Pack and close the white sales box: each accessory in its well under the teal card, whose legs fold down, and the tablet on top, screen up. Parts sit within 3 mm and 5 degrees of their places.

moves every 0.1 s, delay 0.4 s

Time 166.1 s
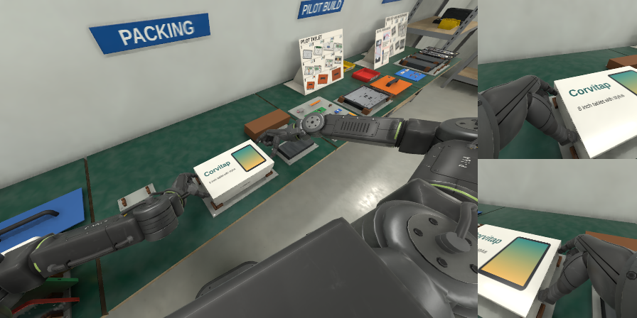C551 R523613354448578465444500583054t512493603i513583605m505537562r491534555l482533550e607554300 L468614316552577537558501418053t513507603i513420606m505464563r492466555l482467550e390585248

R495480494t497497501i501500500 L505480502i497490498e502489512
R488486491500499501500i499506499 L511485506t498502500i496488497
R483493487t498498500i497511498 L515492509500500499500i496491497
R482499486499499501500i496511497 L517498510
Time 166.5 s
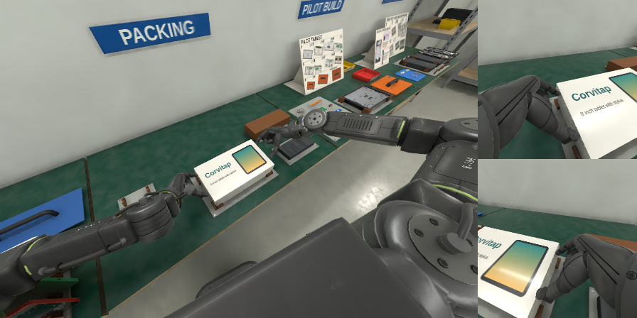C551 R524610354448578464444500583050t516493603i516576607m505537562r491534555l482533550e608554299 L467610315553577537557501418051t516508603i517424607m505464563r492466555l482467550e389584247

R483502486499499501500i497508498 L516502510500501499500i499498499
R488502489 L512502506
R493501493500499501500 L506501503
hold
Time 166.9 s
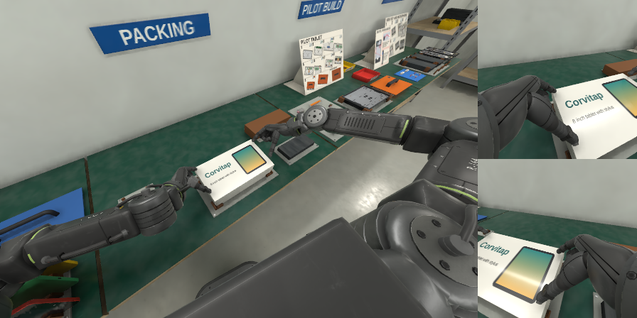C551 R520606352448577464443500582058t513490603i515584606m505537562r491534555l482533550e609553299 L471606317553576537557500418059t513510603i513413605m505464563r492466555l482467550e391582252

hold
hold
hold
hold
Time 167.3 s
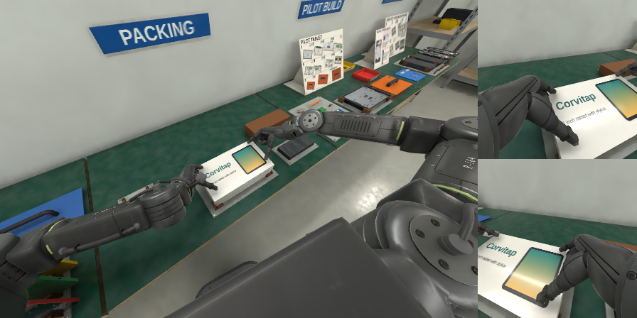C551 R517607349447576463442500582061t513490603i513589604m505537562r491534555l482533550e608553300 L474607319554576536556500417059t513510603i513414605m505464563r492466555l482467550e394583255

hold
R498499499 L498500498
R497499499 L497501498
hold
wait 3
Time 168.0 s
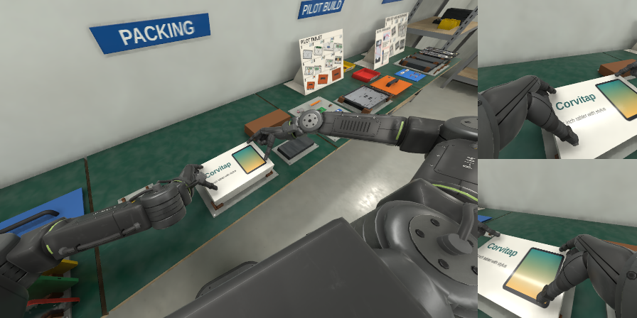C551 R516607349447576462442500581061t513490603i513589604m505537562r491534555l482533550e608553300 L474607319554576536556500417059t513510603i513414605m505464563r492466555l482467550e394583256

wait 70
R499502498 L499500499
R499505498 L499502499
R500506498 L499503499
R500505499 L500504499
R500504499 L500504499
R499504499 L500504498
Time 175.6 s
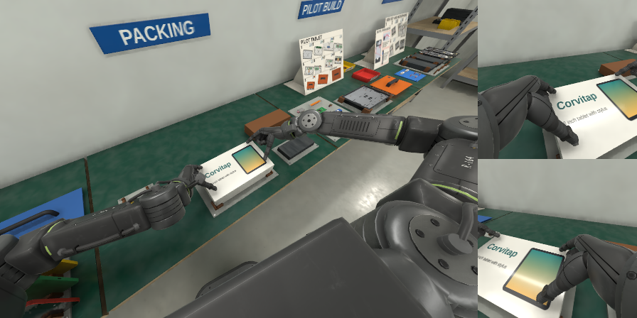C551 R516607349447576462442500581061t513490603i513589604m505537562r491534555l482533550e608553300 L474607319554576536556500417059t513510603i513414605m505464563r492466555l482467550e394583255

R499504499 L500504498
R499505499 L499505499i500497499
L499504499
R500503499 L499503499i500498499
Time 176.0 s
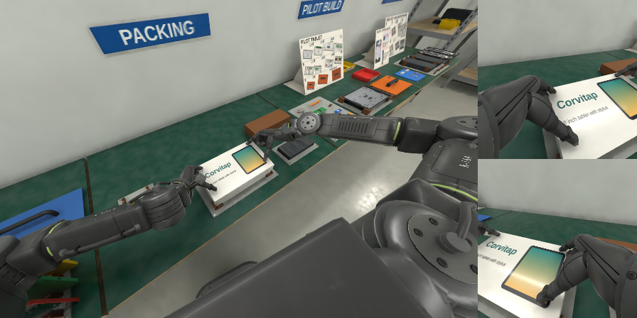C551 R516609349447576462442500581061t513490603i513589604m505537562r491534555l482533550e607554300 L474609320554576536556500417059t513510603i513414605m505464563r492466555l482467550e394584255

hold
hold
hold
hold
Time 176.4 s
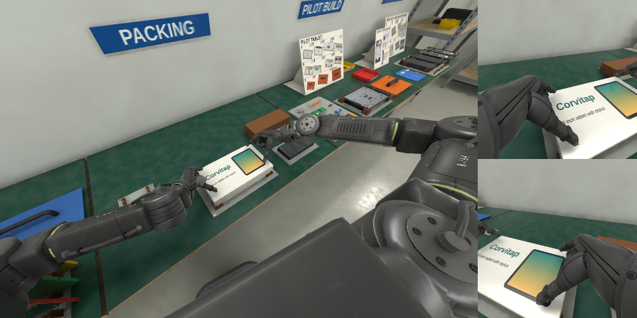C551 R516611349447576462442500581061t513490603i513589604m505537562r491534555l482533550e607554301 L474610319554576536556500417060t513510603i513412604m505464563r492466555l482467550e394585254

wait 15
R500500498 L500501498e500498501
R500502498 L500503498e500498501
R500503498 L500504499
R499504499 L500505499
R499505499 L500505499
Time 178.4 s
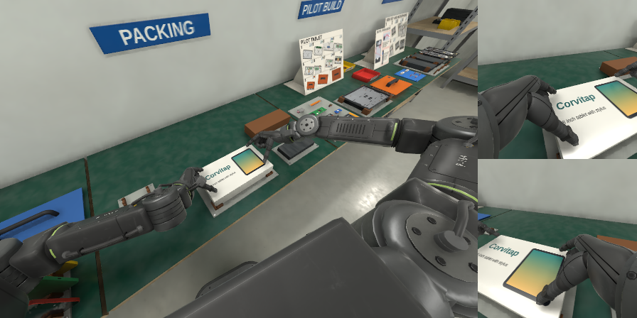C551 R516611349447576462442500581061t513490603i513589604m505537562r491534555l482533550e607554301 L474611319554576536556500417058t513510603i513415605m505464563r492466555l482467550e394585254

R499505499 L500506499
R500506499 L499506499
R500505499 L499506499
R499505499 L499505498
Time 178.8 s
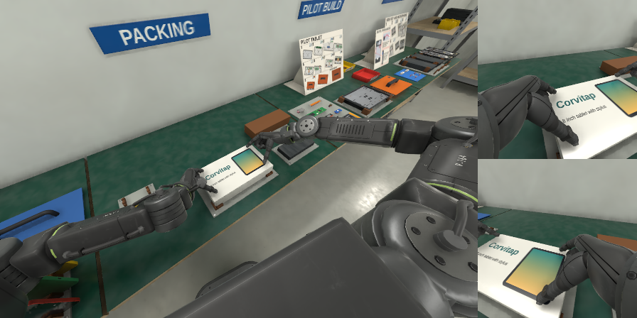C551 R516612349447576462442500581061t513490603i513589604m505537562r491534555l482533550e607554301 L474612319554576536556500417058t513510603i513415605m505464563r492466555l482467550e394585254

R499504499 L499505498
R498503499
L498504499
Rt497500500 Lt499500500i500495498
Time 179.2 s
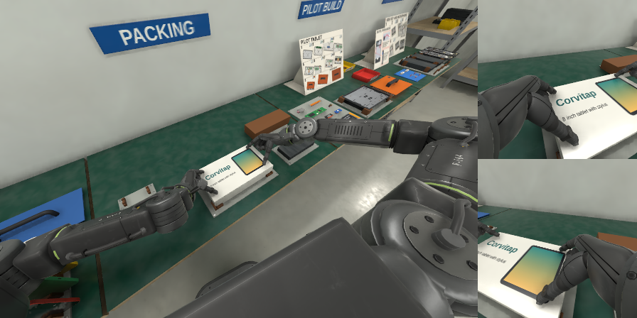C551 R516614349447576462442500581061t513490603i513589604m505537562r491534555l482533550e606555302 L474614320554576537556500417058t513510603i513415605m505464563r492466555l482467550e394586253

hold
Rt496501500 Li499494498
Rt495501500 Lt498499500i499494497
Ri498500500 Li499494497
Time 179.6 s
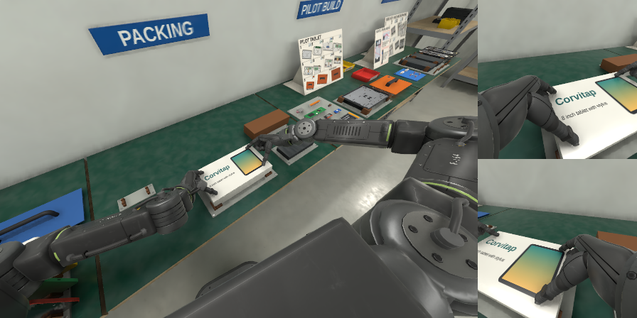C551 R515615349447576462442500581061t515489603i514589604m505537562r491534555l482533550e605555303 L473615320553576537556500417059t514511603i513415605m505464563r492466555l482467550e393586253

Rt494501500 L498502498
R498495497t494502500 L498496498t497498500
R498484498 L497485497t497497501
R502471501t494502500i498500500 L493472495i499496498
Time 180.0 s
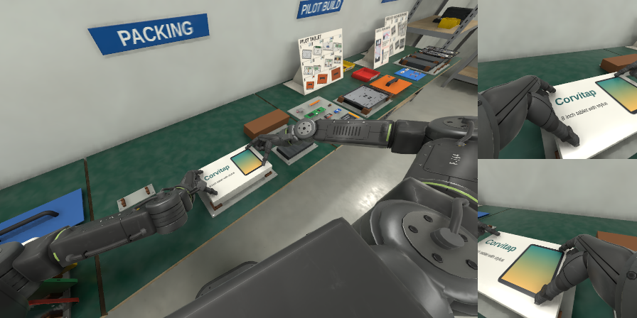C551 R515615349447576462442500581062t515489603i514589604m505537562r491534555l482533550e604555302 L473615320554576536556500417062t514512603i513411604m505464563r492466555l482467550e393586252

R510459507t499500500i499500500 L487459491t500499500i500498499e489474503
R521452512t502499500i501500500 L482452485t501501500i500499500e479455499
R527449517t503499500 L476449481e471439492
R527451518 L474452479t501501500i500499500e470433486
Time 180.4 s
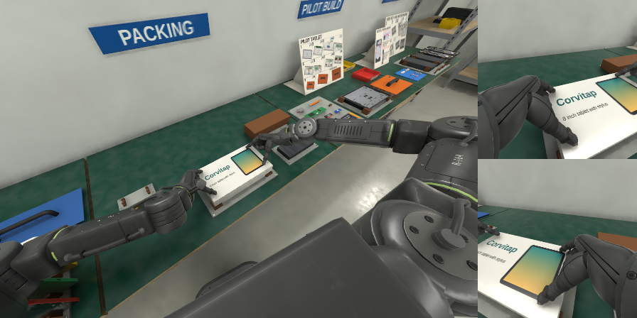C551 R516613349447576462442500581060t510490603i512589604m505537562r491534555l482533550e606555302 L473613319554576536556500417060t511510603i513411604m505464563r492466555l482467550e394586253

R524457516 L474458481e474434482
R518468512 L480469485e481448483
L488481491
hold
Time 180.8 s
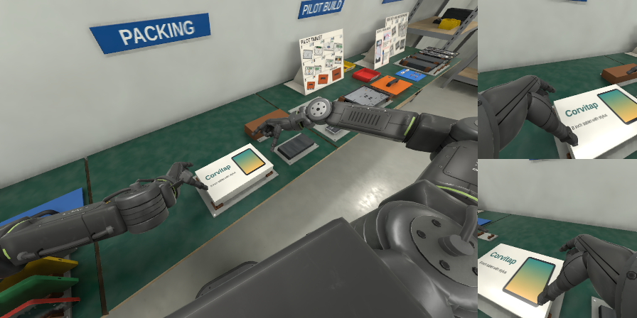C551 R522598353447576463442500582060t512490603i513589604m505537562r491534555l482533550e609553298 L467598315553576537556501417061t512511603i512411604m505464563r492466555l482467550e388574253

R501497500
hold
L499500498
hold
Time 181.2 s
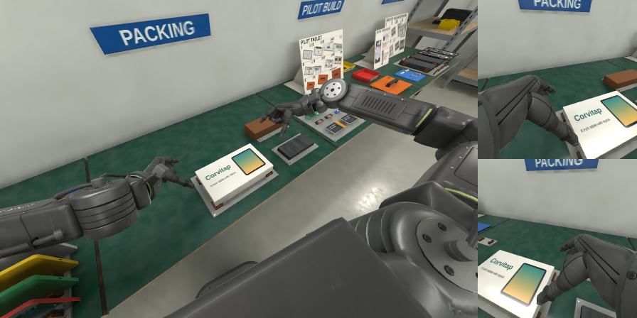C550 R528589357447576462442500581061t512490603i513589604m505537562r491534555l482533550e610552296 L462588311554576537556500417060t512510603i512412604m505464563r492466555l482467550e381557248

hold
hold
hold
hold
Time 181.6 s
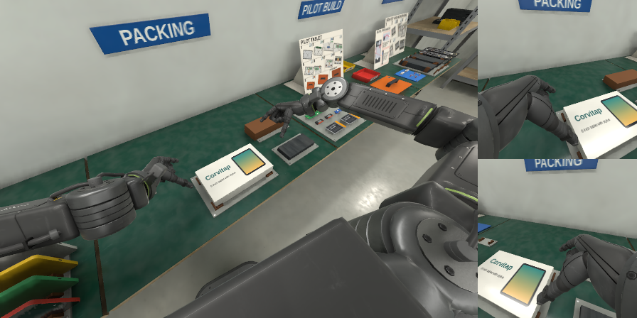C551 R528588357447576462442500581061t512490603i513589604m505537562r491534555l482533550e610551296 L461588311554576536556500417060t512510603i512412604m505464563r492466555l482467550e381556247

hold
hold
hold
hold
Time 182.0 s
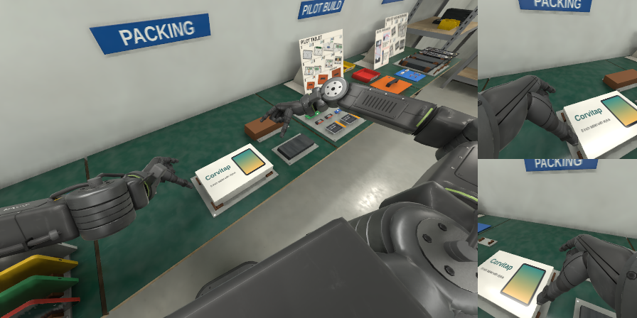C551 R528588357447576462442500581061t512490603i513589604m505537562r491534555l482533550e610551296 L461588311554576536556500417060t512510603i512412604m505464563r492466555l482467550e381556247

hold
hold
hold
hold
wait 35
done
